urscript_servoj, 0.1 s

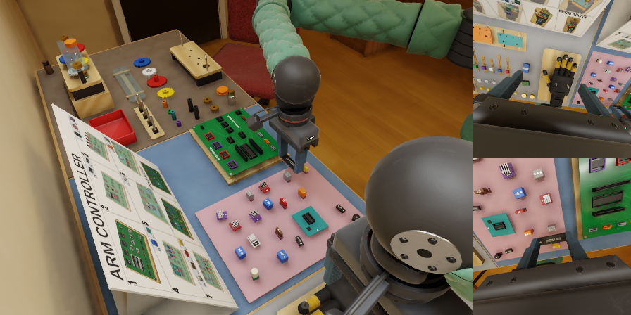R joints 94 56 -85 122 97 -96 64, 644 -230 67, -1 1 -100, 5 -100 -1, 51. L joints 105 37 -83 93 -78 104 -122, 805 147 233, 0 0 -100, 0 -100 0, 110. Torso joints 453. Camera 975 213 628, -29 -65 -71, -89 46 -6
servoj([1.6411, 0.9753, -1.4759, 2.1271, 1.6845, -1.6745, 1.1124]) # right
rq_move(137) # right
servoj([1.8242, 0.6436, -1.4542, 1.6181, -1.3573, 1.8224, -2.1288]) # left
rq_move(0) # left
set_torso([0.453])

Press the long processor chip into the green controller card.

servoj([1.6337, 1.0396, -1.4744, 2.0764, 1.6675, -1.6841, 0.9973]) # right
rq_move(157) # right
servoj([1.8209, 0.6451, -1.4557, 1.6213, -1.3599, 1.8189, -2.1280]) # left
set_torso([0.457])
